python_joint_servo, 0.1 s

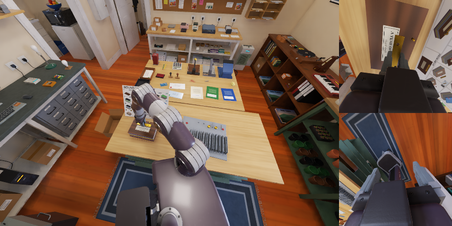R joints 50 10 22 120 0 28 -16, 253 -417 307, 1 -1 -100, -56 -83 0, 94. L joints 121 64 8 79 0 28 36, -177 590 117, 0 0 -100, 39 92 0, 21. Torso joints 908. Base. Head 80 53. Camera -49 74 921, 10 59 -80, 99 -17 0
right.servo_j([0.870, 0.169, 0.378, 2.098, 0.004, 0.485, -0.281])
right.gripper.move(0.094)
left.servo_j([2.106, 1.119, 0.141, 1.383, 0.007, 0.497, 0.626])
left.gripper.move(0.021)
torso.move(0.908)
base.move(0.000, 0.000, 0.000)
head.move(1.397, 0.932)

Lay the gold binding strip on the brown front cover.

right.servo_j([0.869, 0.168, 0.378, 2.099, 0.004, 0.485, -0.280])
left.servo_j([2.091, 1.144, 0.126, 1.344, 0.007, 0.526, 0.641])
left.gripper.move(0.000)
